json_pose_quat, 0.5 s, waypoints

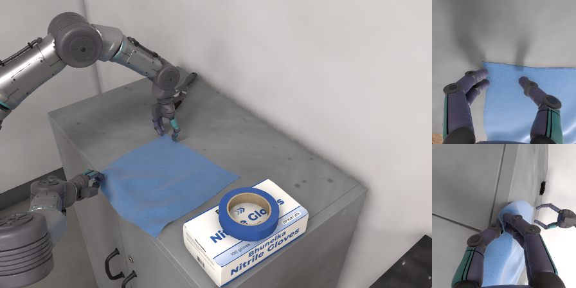R 202 259 9, 19 85 -50, 11 48 87, 0, tips 0 -4 98, 8 4 98, -8 4 98. L 327 436 22, 0 0 -100, 80 -60 0, 34, tips 0 23 96, 8 -23 96, -8 -22 97. Camera 533 -398 662, -8 78 -62, 99 10 1
{"right": {"position": [0.202, 0.259, 0.009], "rotation": [0.056, 0.099, 0.860, 0.498], "gripper": 0.000, "thumb": [0.000, -0.004, 0.098], "index": [0.008, 0.004, 0.098], "middle": [-0.008, 0.004, 0.098]}, "left": {"position": [0.327, 0.436, 0.022], "rotation": [0.001, 0.894, 0.448, 0.000], "gripper": 0.034, "thumb": [0.000, 0.023, 0.096], "index": [0.008, -0.023, 0.096], "middle": [-0.008, -0.022, 0.097]}}

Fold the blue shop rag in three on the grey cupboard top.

{"right": {"position": [0.199, 0.259, 0.022], "rotation": [0.023, 0.169, 0.848, 0.501], "thumb": [0.000, 0.015, 0.087], "index": [0.008, -0.011, 0.091], "middle": [-0.008, -0.010, 0.091]}, "left": {"position": [0.326, 0.436, 0.034], "rotation": [0.015, 0.894, 0.448, 0.015], "gripper": 0.040, "thumb": [0.000, 0.025, 0.096], "index": [0.008, -0.026, 0.096], "middle": [-0.008, -0.026, 0.097]}}
